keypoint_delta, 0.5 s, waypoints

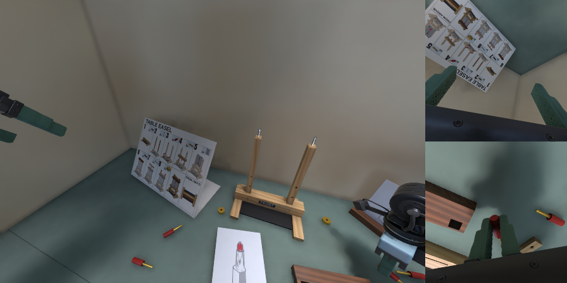R 448 481 165, 7 98 -19, 86 4 51, 13. L -362 140 266, 14 81 57, -99 15 4, 110. Base. Camera 546, 0 52 86, 100 0 0

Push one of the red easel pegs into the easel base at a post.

R443478516529505527487503532 L500499501500502498500502498 B500500500
